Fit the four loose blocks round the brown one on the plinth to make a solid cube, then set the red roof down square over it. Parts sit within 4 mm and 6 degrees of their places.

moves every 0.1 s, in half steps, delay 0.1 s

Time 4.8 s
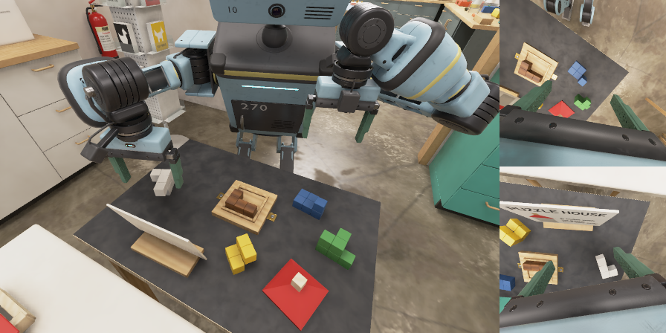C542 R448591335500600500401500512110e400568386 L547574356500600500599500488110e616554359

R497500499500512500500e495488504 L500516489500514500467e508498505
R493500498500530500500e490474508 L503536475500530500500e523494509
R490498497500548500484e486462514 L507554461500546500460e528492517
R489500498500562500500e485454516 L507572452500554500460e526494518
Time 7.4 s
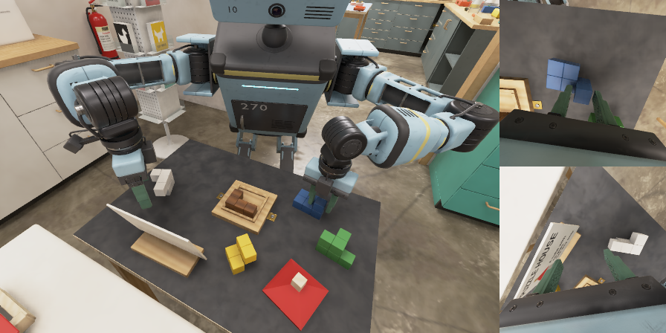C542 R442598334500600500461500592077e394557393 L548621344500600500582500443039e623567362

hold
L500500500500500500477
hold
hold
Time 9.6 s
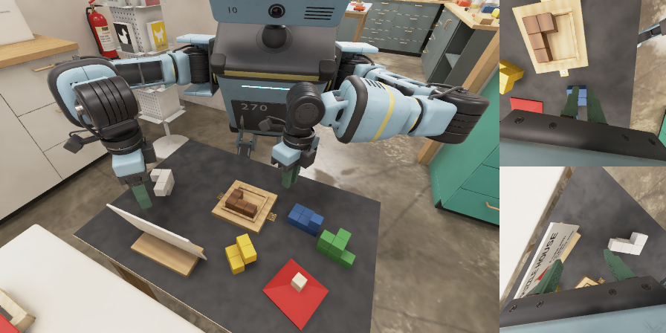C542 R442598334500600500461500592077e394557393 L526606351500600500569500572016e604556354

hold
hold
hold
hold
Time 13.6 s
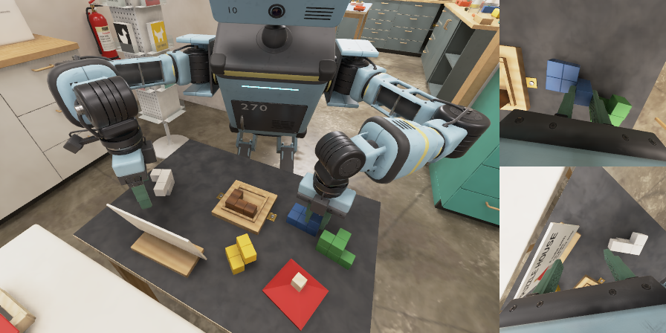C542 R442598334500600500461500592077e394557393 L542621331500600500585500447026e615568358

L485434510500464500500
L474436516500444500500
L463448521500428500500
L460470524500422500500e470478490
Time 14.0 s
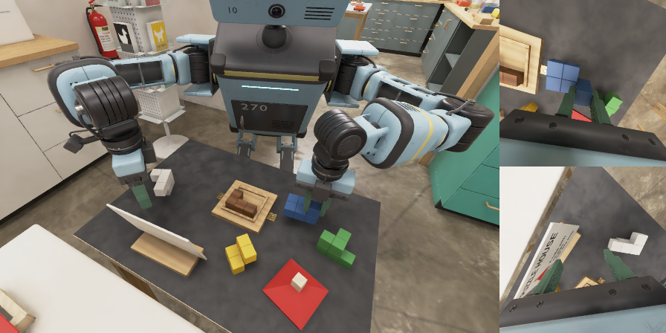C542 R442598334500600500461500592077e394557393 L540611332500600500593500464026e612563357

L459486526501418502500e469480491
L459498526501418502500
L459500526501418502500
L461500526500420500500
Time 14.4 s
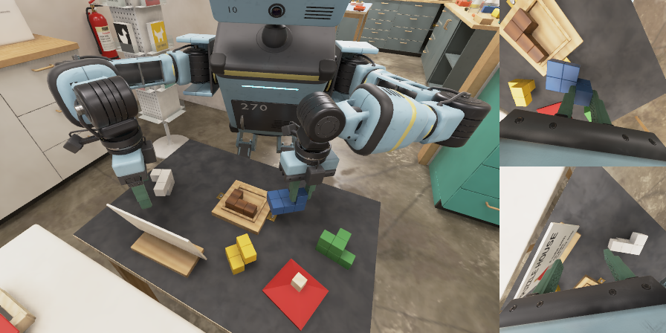C542 R442598334500600500461500592077e394557393 L530605339500600500596500528026e606559354

L461498526500418500500
L461498526501418502500
L460500524501418502500
L460500524500420500500e464484495
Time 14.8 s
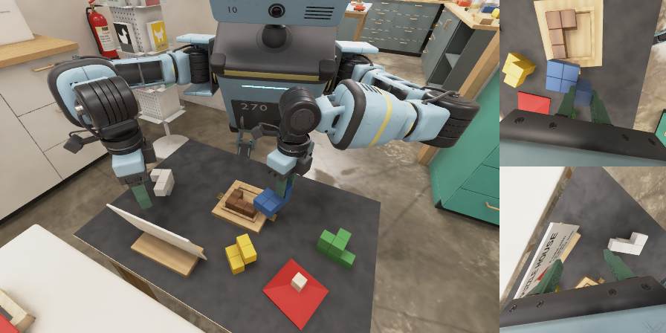C542 R442598334500600500461500592077e394557393 L522605344500600500563500578026e598558353

L458498525500418500500
L457498523498418501500
L460502524500418500500
L460502524501420502500
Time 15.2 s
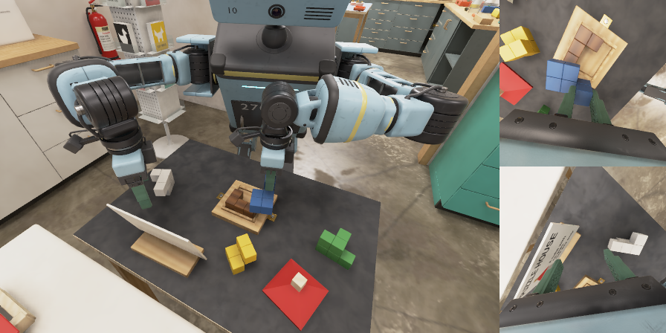C542 R442598334500600500461500592077e394557393 L513605350500600499507501600026e590555352

L458500525501418502500
L458498525498418501500
L460500524500420500500
L461500521500422500500e458484501
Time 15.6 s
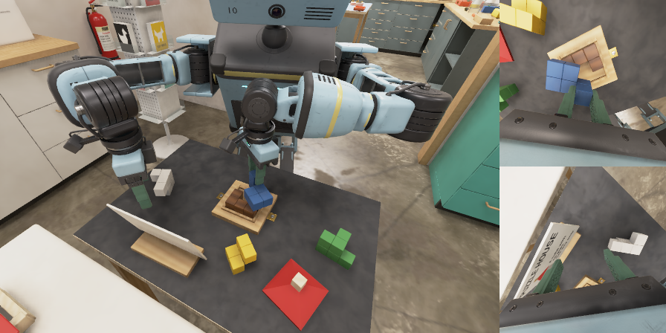C542 R442598334500600500461500592077e394557393 L504605355500600499450500586026e581554351

L463500521500426500500e459484505
L472500517500444500500e467490504
L483504511500466500500e484498502
L493512505500484500500e491504499
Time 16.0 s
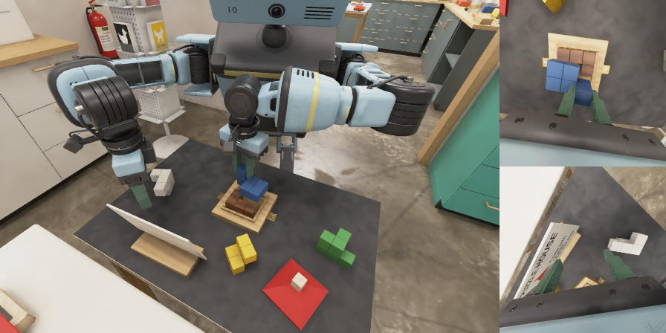C542 R442598334500600500461500592077e394557393 L497606360501600500414501551026e573551352

L499518503500494500500e497508499
L501514502
hold
hold
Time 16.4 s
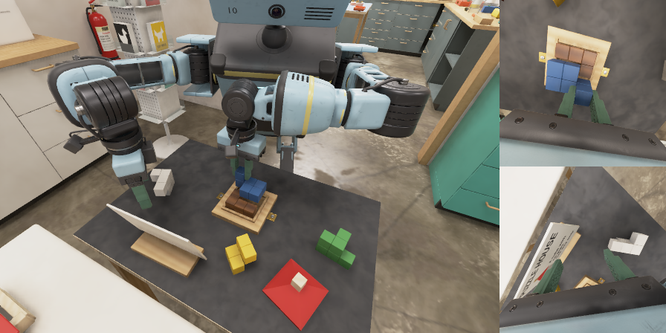C542 R442598334500600500461500592077e394557393 L496609360500600500410500544026e572552352

hold
L500502500
L497506499
L500510500
L500510500
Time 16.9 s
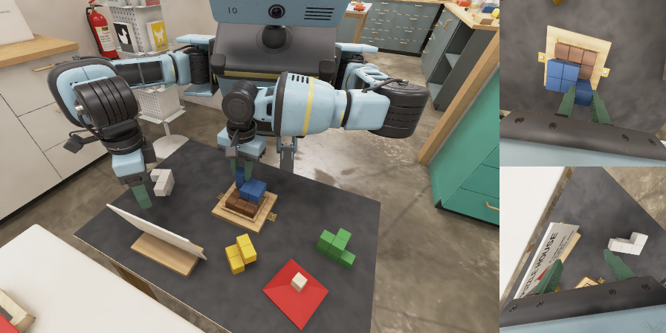C542 R442598334500600500461500592077e394557393 L496609360500600500410500544026e572553352

L500512500
L500514500
L500516500
L500514500
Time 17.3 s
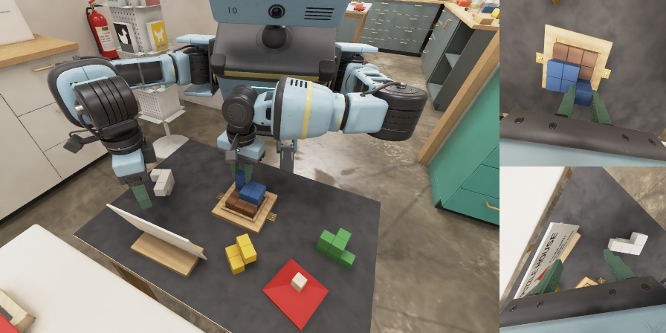C542 R442598334500600500461500592077e394557393 L496612360500600500410501544026e572554352

L500514500
L500514500
L500512500
L500512500
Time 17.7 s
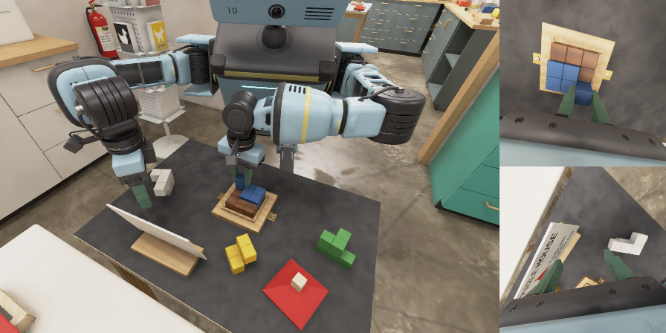C542 R442598334500600500461500592077e394557393 L496615360500600500410500544026e572556351

L500510500
L500506500
L500502500
hold
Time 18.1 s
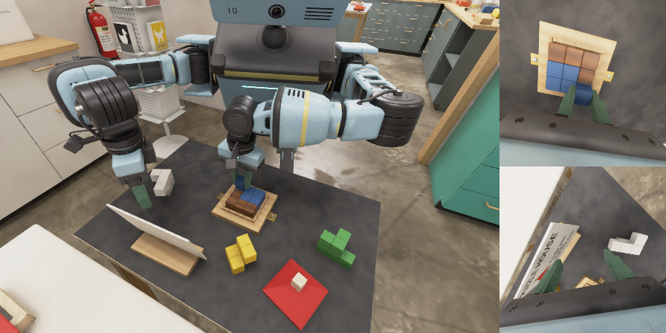C542 R442598334500600500461500592077e394557393 L496617360500600500410500544026e572557351

hold
L500502500500500500515
L500502500500500500513
hold
hold
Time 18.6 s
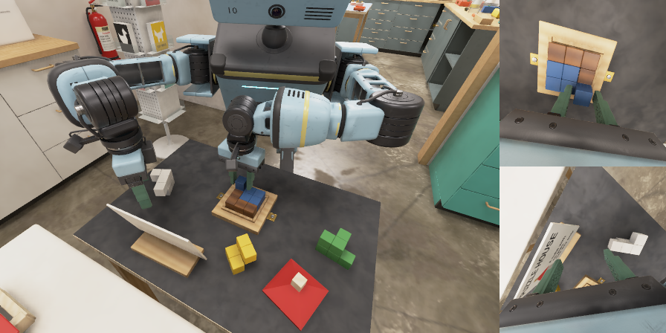C542 R442598334500600500461500592077e394557393 L496617360500600500410500544039e572557351

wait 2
L500492500
L499480498
L499462498
L503450497
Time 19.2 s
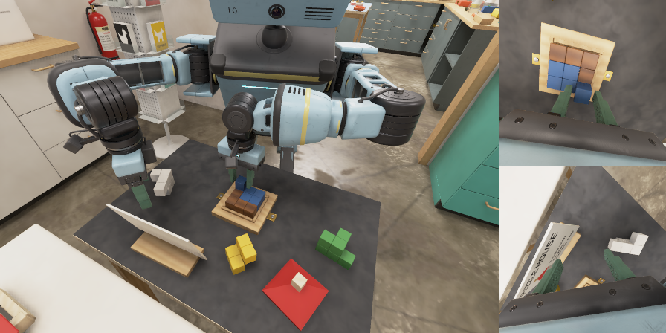C542 R442598334500600500461500592077e394557393 L496615360500600500410500544039e572556351

L517452487500502500500
L538466475500504500500
L565480456500506500500
R502500499 L586492444500508500513
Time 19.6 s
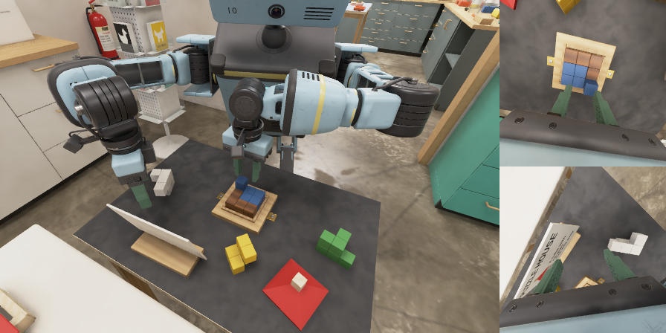C542 R442598334500600500461500592077e394557393 L499606357500600500411500545039e576552352

R511500496 L597498433500508500500
R526502490 L600502430500510500526e594502511
R558502478 L600502426500510500500
R590500468 L600502426500508500511
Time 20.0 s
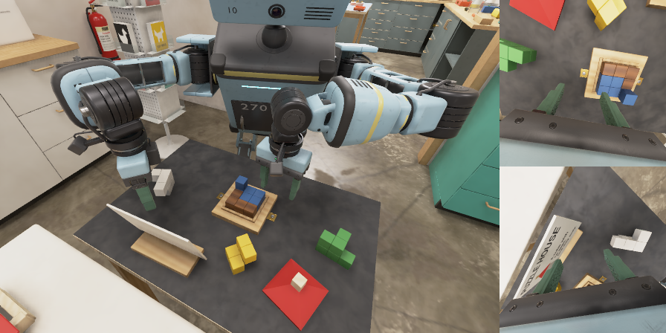C542 R446598332500600500461500592077e396557391 L522605342500600500415500552066e596553353

R615500460 L601504427500508500500
R625500457e598488433 L601502427499510498500
R629500455e611484437 L596500431499510498500
R626502454 L585500442500508500500
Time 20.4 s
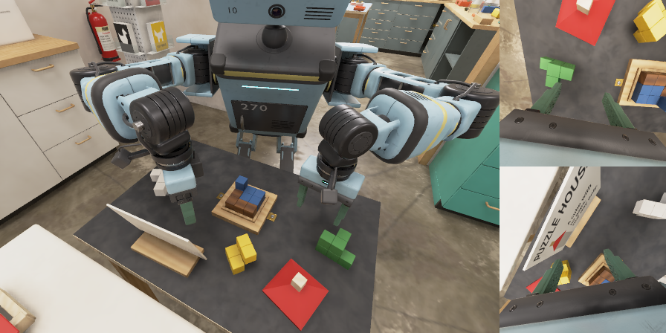C542 R467598325500600501461499592077e413556378 L540606328500600500418500557077e612555357

R622510456 L561504458500506500500
R617524458 L537508473
R584542468 L515512488
R549558482 L503514497
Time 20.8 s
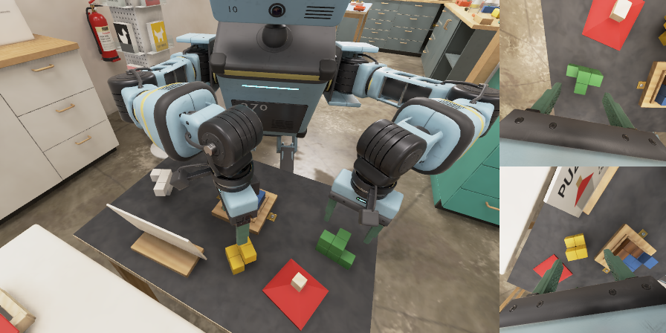C542 R496601314500600501461499592077e438556367 L555607318500600500420500561077e619556360

R520548490 L498510501
R505530496
R499512498
hold
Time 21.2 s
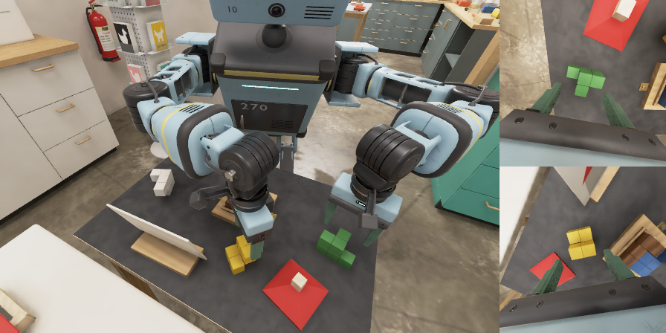C542 R500610312500600500461500592077e445561366 L555609318500600500420500560077e619557360

hold
R498510501e497498499
R498522501
R500536500
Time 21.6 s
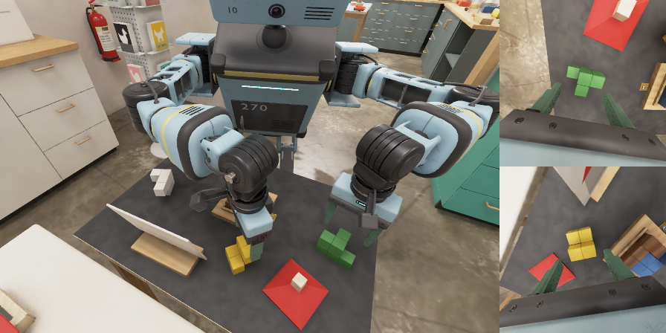C542 R500612313500600500461500592077e444561366 L555609318500600500420500560077e619558360

R502544499500500500490
R502540499
R502526499
R500512500
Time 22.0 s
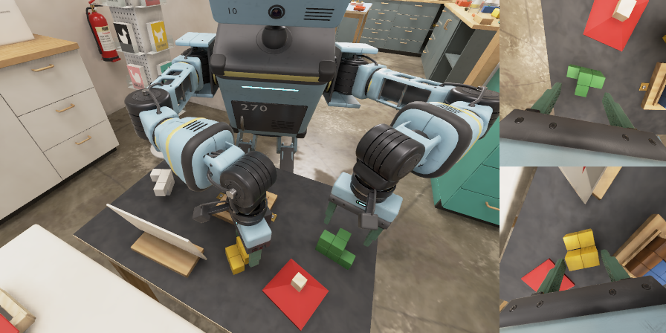C542 R500620312500600500461500592067e444565366 L555609318500600500420500560077e619558360

hold
hold
R500500500500500500477
hold
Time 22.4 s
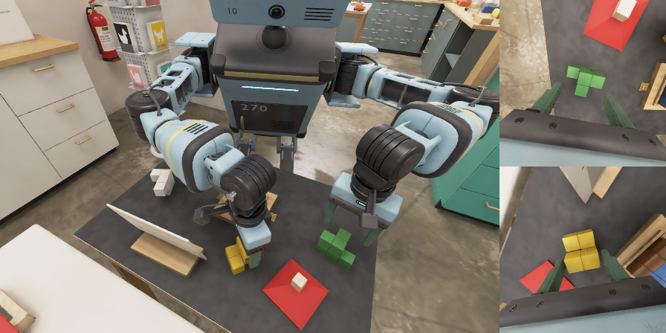C542 R500621312500600500461500592067e444566366 L555609318500600500420500560077e619558360

hold
hold
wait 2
R500494500
R501482504500496500500
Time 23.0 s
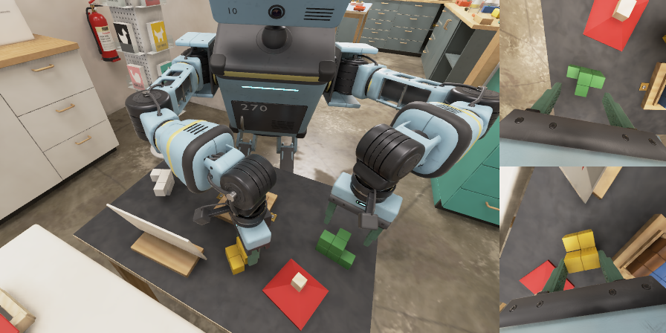C542 R500621312500600500461500592055e444566366 L555609318500600500420500560077e619558360

R501456513500482500500
R496432523500466500500e481458505
R495418536500446500500
R492418546500430500500
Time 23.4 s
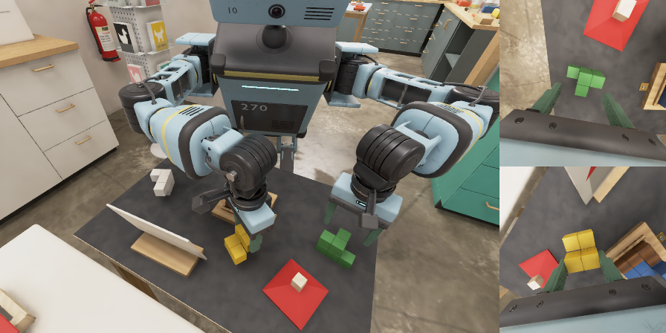C542 R500612315500600500450500586055e442562366 L555609318500600500420500560077e619558360

R492438552500422500500
R490460553500420500500
R491482555503420501500
R491494555503420501500e468496510
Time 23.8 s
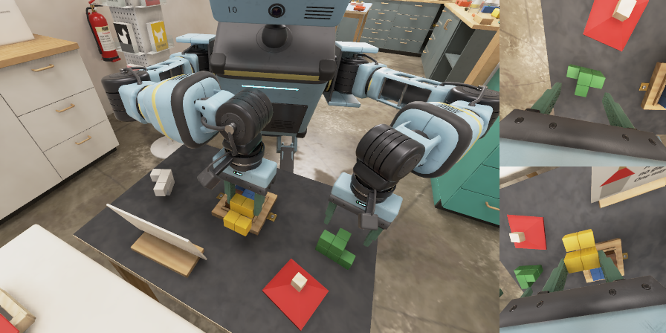C542 R498598327500600499408501540055e434556368 L555609318500600500420500560077e619557360

R493500554500420500500
R493498554500420500500
R492502557503420501500
R491500555503422501500
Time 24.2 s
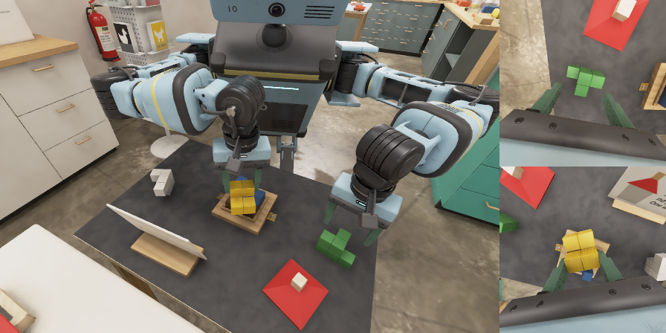C542 R496598339500600499402500481055e428556370 L555609318500600500420500560077e619557360

R491500555500422500500e476502509
R493500554500420500500
R493500550500424500500
R494500545502430499500
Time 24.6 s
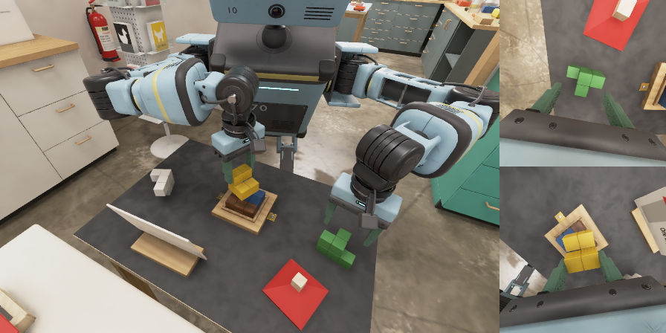C542 R495598351500600499429500430055e422557372 L555609318500600500420500560077e619558360

R493504533503448501500
R497506520501468502500
R499512509500484500500
R501518502
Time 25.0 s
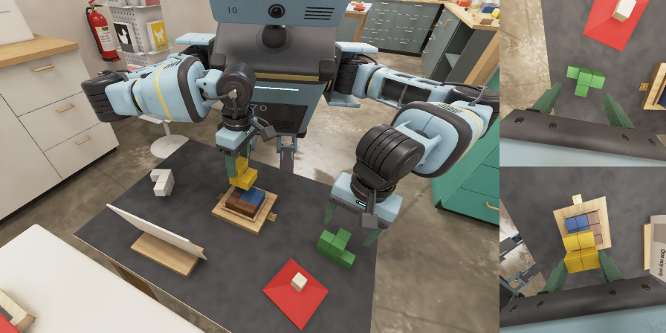C542 R494599357500600500456500410055e420559373 L555609318500600500420500560077e619557360

hold
R500504500
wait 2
R498502501
R497506499498502501500
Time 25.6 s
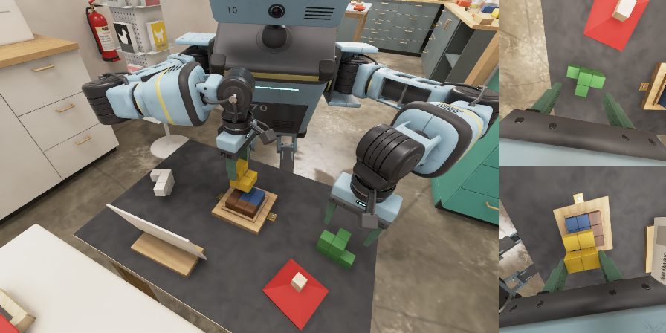C542 R494601357500600500457500410055e420561373 L555609318500600500420500560077e619558360

R499510498
R502512499
R502514499
R500514500
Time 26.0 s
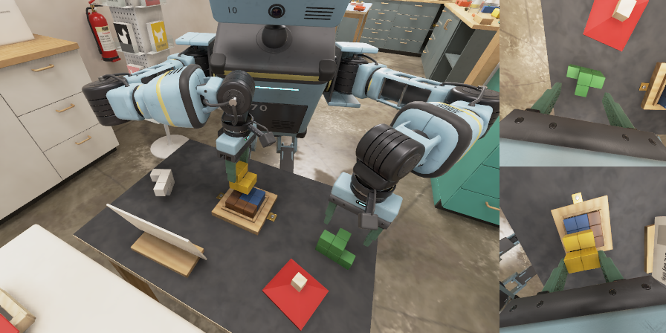C542 R494603357500600500456500410055e419562373 L555609318500600500420500560077e619557360

R500514500
R500514500e496502501
R500512500e496502501
R498510501e496504501
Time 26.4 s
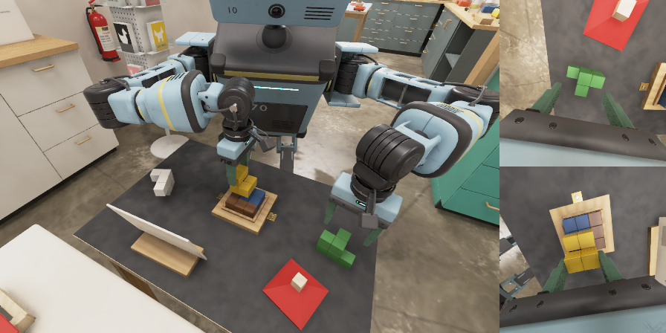C542 R494606357500600500456500410055e419563373 L555609318500600500420500560077e619557360

R498512501e498506501
R500512500e500506500
R500510500e498506501
R500508500e498504501
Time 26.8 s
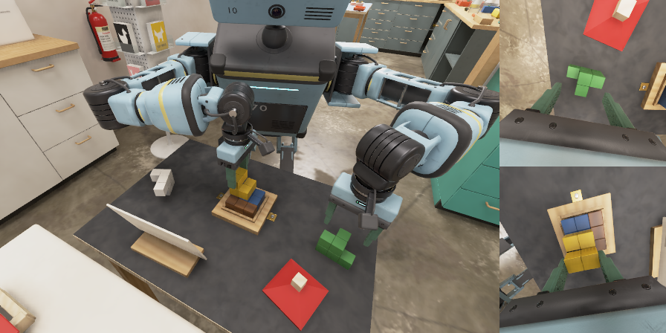C542 R493609357500600500456500410055e419565374 L555609318500600500420500560077e619558360

hold
hold
R500500500
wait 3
R500500500500500500514
R500500500500500500513
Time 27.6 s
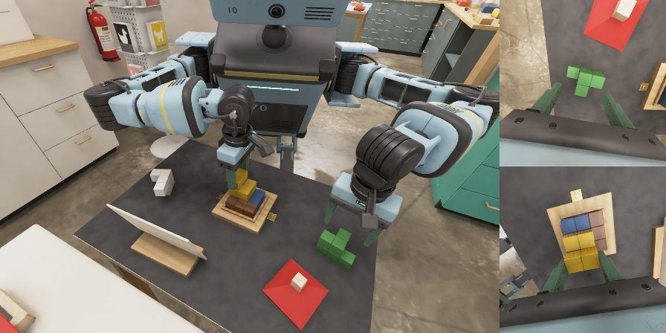C542 R493610357500600500456500410055e419565374 L555609318500600500420500560077e619558360

hold
hold
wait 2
R499492498
R499482498 L497502499
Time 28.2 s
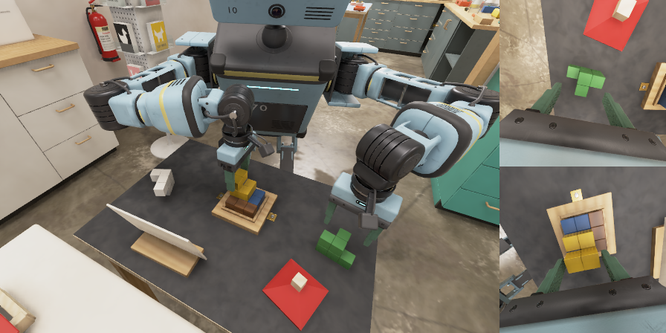C542 R493610357500600500456500410068e419565374 L555609318500600500420500560077e619558360

R497458499 L488504496
R492436501500498500500 L477510496
R469430503500492500500e474450516 L475524497
R439438508500484500512e449444534 L480540497e484516491
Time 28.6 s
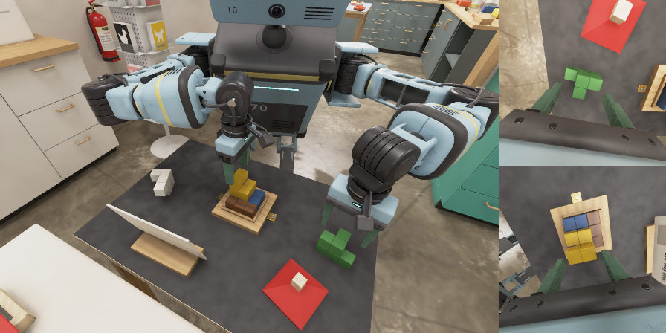C542 R493601357500600499456500410068e419561374 L552610317500600500420500560077e617558359

R404460511500478500500e422474553 L489548498
R379480509500472500531e406502568 L495542498500500500490
R366502513503470501500e400520581 L500536500
R366508513503468501511e404518592 L501514497498500501470
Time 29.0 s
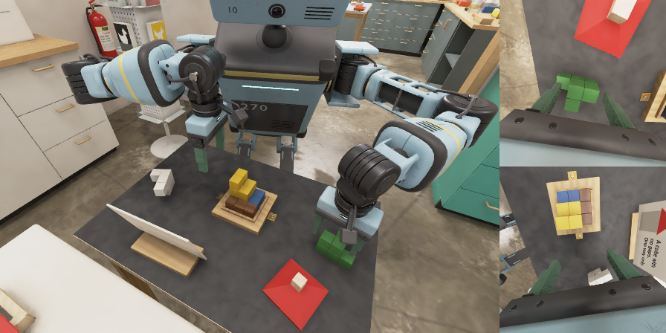C542 R474592359500600499471499404094e403555385 L549619317500600500420500560073e614562357

R372528517501470502500
R384550516500472500500
R411570513500478500500
R443572509501486502500
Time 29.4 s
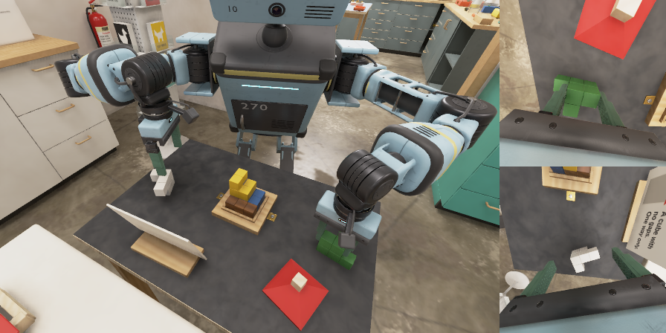C542 R449596362500600500490500400105e385561405 L550621317500600500420500560054e615563358

R474552506
R493530503
hold
hold
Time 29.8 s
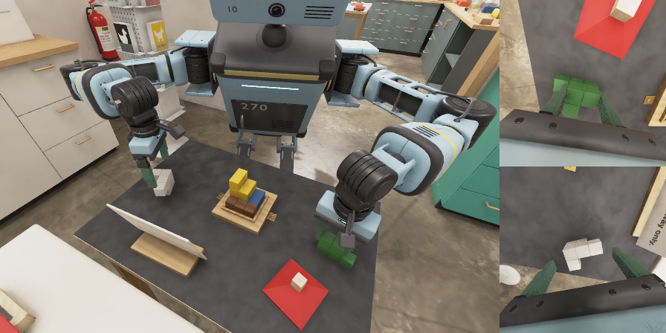C542 R439609364500600500499500400105e380566413 L550621317500600500420500560054e615563358

hold
hold
L497494499
L494482502
L475456512500498500500
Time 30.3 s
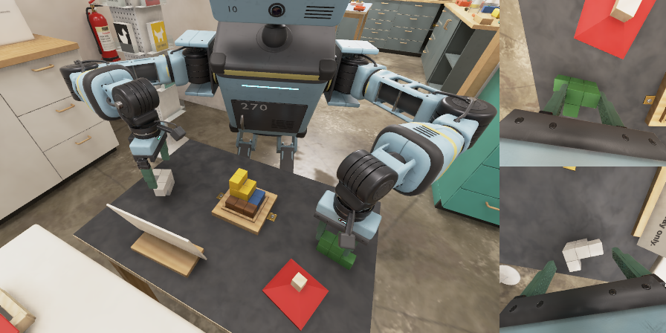C542 R439610364500600500499500400105e380566412 L549620317500600500420500560054e615562358

R500500500 L453432522500494500500
L422416536500492500500
L399412549500490500500
L386414556500490500500
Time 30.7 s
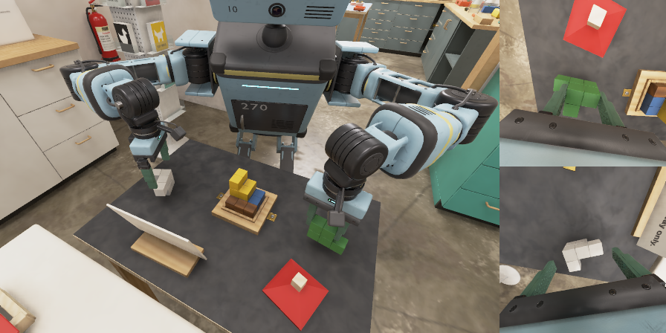C542 R439610364500600500499500400105e381566412 L540608321500600500418500557054e609557356

L383424557502490499500
L381448558502490499500
L383474559500488500500e399468498
L390488559500488500500e405476504
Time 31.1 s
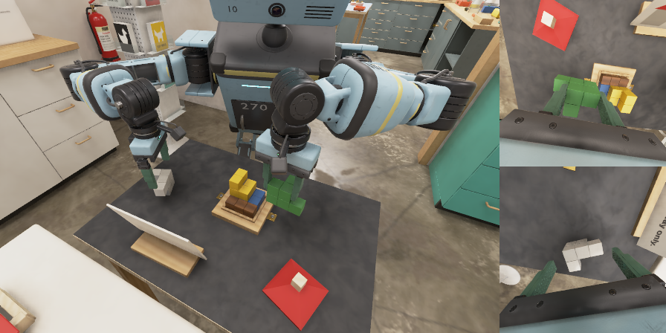C542 R439610364500600500499500400105e381566412 L515592333500600500414500551054e588548353

R500500500 L400494553500490500500
L429500538
L459506522499496503500
L482514509
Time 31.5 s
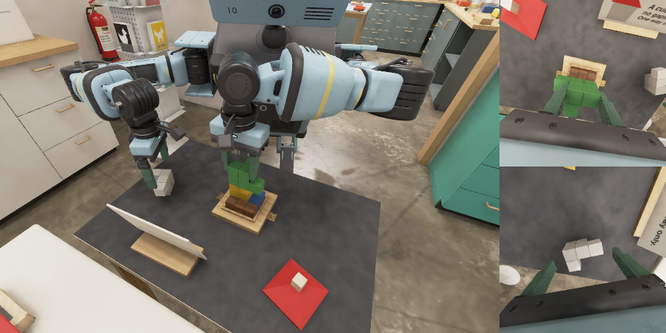C542 R439610364500600500499500400105e381567412 L494591345501600500411501545054e570544354

L496518501500500500500
L502514499
hold
L500500500
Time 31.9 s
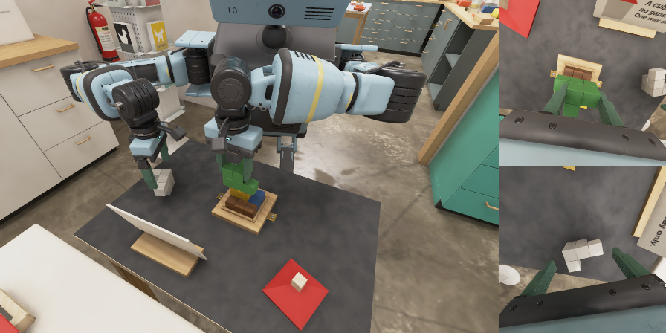C542 R439610363500600500499500400105e381567412 L492594346500600500410500544054e568546354

hold
hold
L500504500
L500508500
L502512499
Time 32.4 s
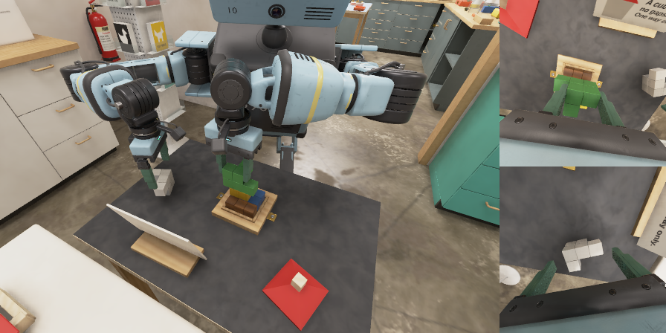C542 R439610364500600500499500400105e380567412 L492594346500600500410500544054e568546354

L502512499
L502514499
L502516499
L502518499
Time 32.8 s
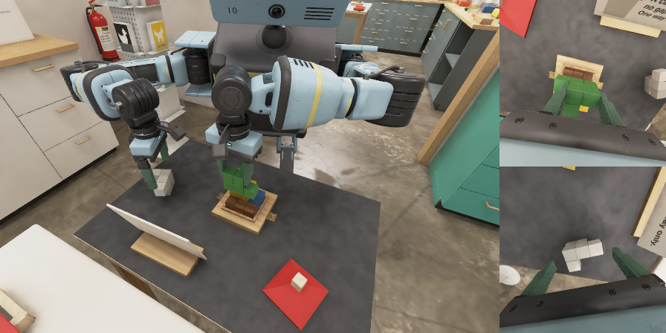C542 R439610363500600500499500400105e380567412 L492597346500600500410500544054e569547353

L500518500
L500518500
L501516502
L500516500
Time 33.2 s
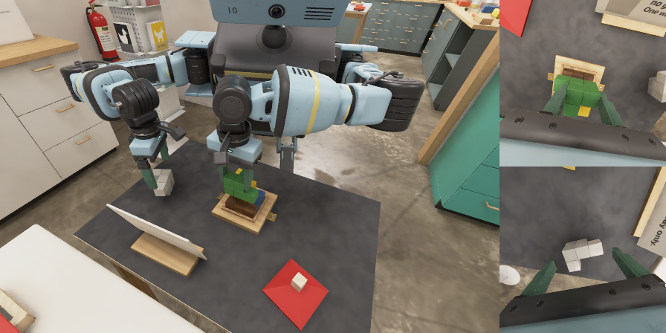C542 R439610363500600500499500400105e380567412 L493601346500600500410500544054e569549353

L500518500
L500518500
L500518500
L500518500
